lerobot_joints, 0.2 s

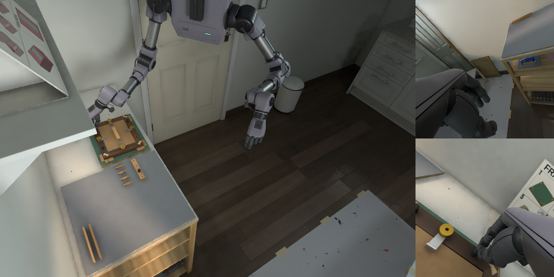R joints 4 13 78 -17 -51 50, 496 -441 70, 6 -5 -100, 77 -64 7, 0, tips 13 42 124, 21 49 125, 5 44 69, -11 40 61, -27 38 56. L joints -20 42 122 25 -59 24, 402 401 202, 1 -1 -100, -100 1 -1, 34, tips 15 -23 124, 23 -71 125, 5 -71 125, -11 -40 66, -27 -38 60. Torso joints 710. Base. Camera 1301 397 1142, -66 -15 -73, -31 95 8
{"right_j1.pos": 3.7, "right_j2.pos": 13.1, "right_j3.pos": 77.7, "right_j4.pos": -17.4, "right_j5.pos": -51.0, "right_j6.pos": 50.1, "right_grip.pos": 0, "right_thumb_x.pos": 13.1, "right_thumb_y.pos": 41.7, "right_thumb_z.pos": 124.2, "right_index_x.pos": 20.5, "right_index_y.pos": 48.6, "right_index_z.pos": 125.0, "right_middle_x.pos": 5.0, "right_middle_y.pos": 43.7, "right_middle_z.pos": 69.1, "right_ring_x.pos": -11.4, "right_ring_y.pos": 40.4, "right_ring_z.pos": 60.9, "right_little_x.pos": -27.1, "right_little_y.pos": 37.7, "right_little_z.pos": 55.6, "left_j1.pos": -20.4, "left_j2.pos": 42.1, "left_j3.pos": 122.0, "left_j4.pos": 25.1, "left_j5.pos": -59.4, "left_j6.pos": 24.1, "left_grip.pos": 35, "left_thumb_x.pos": 15.2, "left_thumb_y.pos": -22.6, "left_thumb_z.pos": 124.0, "left_index_x.pos": 22.7, "left_index_y.pos": -71.2, "left_index_z.pos": 125.2, "left_middle_x.pos": 5.0, "left_middle_y.pos": -71.3, "left_middle_z.pos": 125.1, "left_ring_x.pos": -11.3, "left_ring_y.pos": -40.4, "left_ring_z.pos": 65.5, "left_little_x.pos": -27.1, "left_little_y.pos": -37.9, "left_little_z.pos": 59.8, "t1.pos": 709.6, "forward.pos": 0.0, "left.pos": 0.0, "turn_left.pos": 0.0}

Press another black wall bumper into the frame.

{"right_j1.pos": 3.6, "right_j2.pos": 12.9, "right_j3.pos": 76.9, "right_j4.pos": -17.6, "right_j5.pos": -50.7, "right_j6.pos": 50.2, "right_grip.pos": 0, "right_thumb_x.pos": 16.5, "right_thumb_y.pos": 57.4, "right_thumb_z.pos": 118.2, "right_index_x.pos": 19.5, "right_index_y.pos": 33.9, "right_index_z.pos": 118.2, "right_middle_x.pos": 5.0, "right_middle_y.pos": 43.7, "right_middle_z.pos": 66.1, "right_ring_x.pos": -11.4, "right_ring_y.pos": 41.4, "right_ring_z.pos": 57.9, "right_little_x.pos": -27.1, "right_little_y.pos": 37.7, "right_little_z.pos": 54.1, "left_j1.pos": -20.7, "left_j2.pos": 42.5, "left_j3.pos": 122.1, "left_j4.pos": 25.2, "left_j5.pos": -59.2, "left_j6.pos": 24.3, "left_grip.pos": 35, "left_thumb_x.pos": 15.1, "left_thumb_y.pos": -22.7, "left_thumb_z.pos": 124.0, "left_index_x.pos": 22.7, "left_index_y.pos": -71.3, "left_index_z.pos": 125.3, "left_middle_x.pos": 5.0, "left_middle_y.pos": -71.1, "left_middle_z.pos": 124.3, "left_ring_x.pos": -11.4, "left_ring_y.pos": -40.4, "left_ring_z.pos": 65.6, "left_little_x.pos": -27.2, "left_little_y.pos": -38.1, "left_little_z.pos": 59.3, "t1.pos": 709.2, "forward.pos": 0.0, "left.pos": 0.0, "turn_left.pos": 0.0}
